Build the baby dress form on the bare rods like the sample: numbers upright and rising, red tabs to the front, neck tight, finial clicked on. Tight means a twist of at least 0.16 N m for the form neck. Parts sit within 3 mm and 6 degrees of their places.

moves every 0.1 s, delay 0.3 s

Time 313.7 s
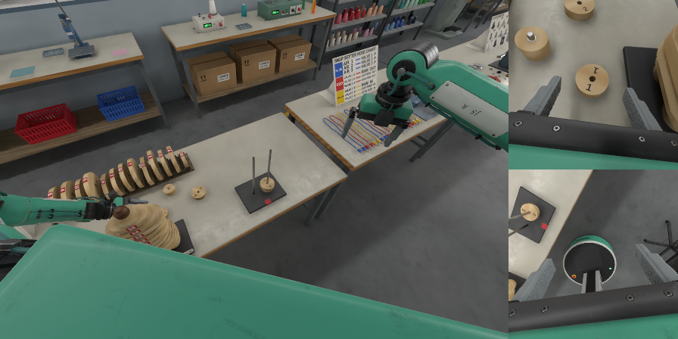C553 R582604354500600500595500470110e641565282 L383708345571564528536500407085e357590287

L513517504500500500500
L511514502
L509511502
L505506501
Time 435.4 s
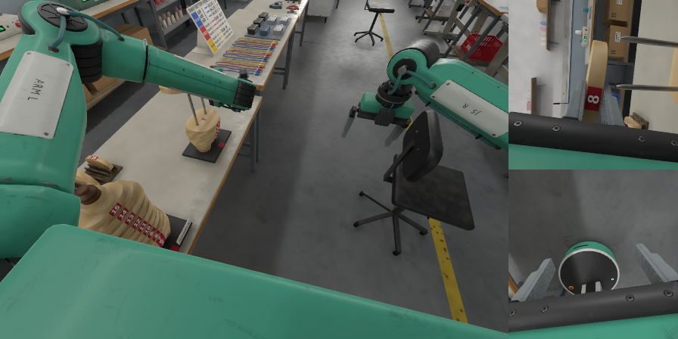C553 R582604353500600500595500470110e641565282 L452591412421512560507599489020e422537342

L500501504
hold
hold
hold
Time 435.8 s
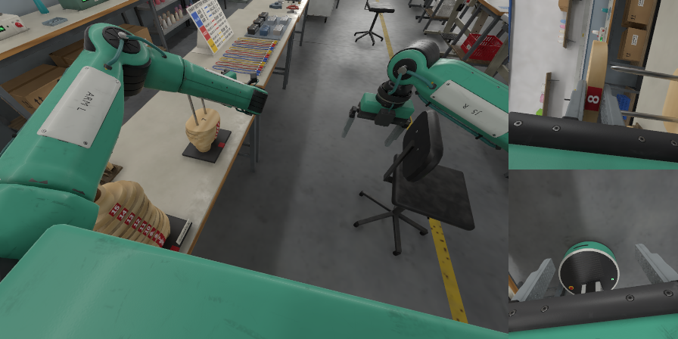C553 R582604353500600500595500470110e641565282 L458595421418500558500600500020e435545345

L499499499500500501500
L498500499
L497500499
hold
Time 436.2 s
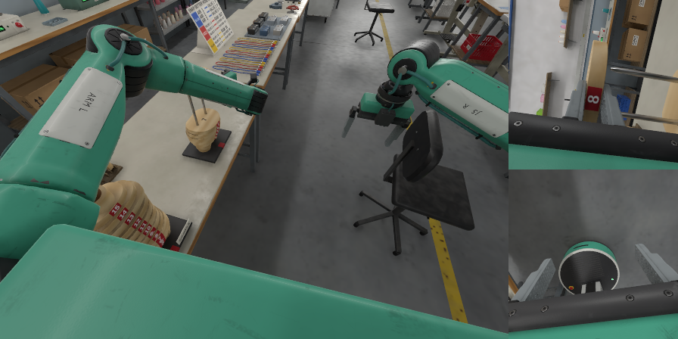C553 R582604353500600500595500470110e641565282 L458595421419500558500600500020e435545345

hold
hold
L499506498
L499514497500501499500
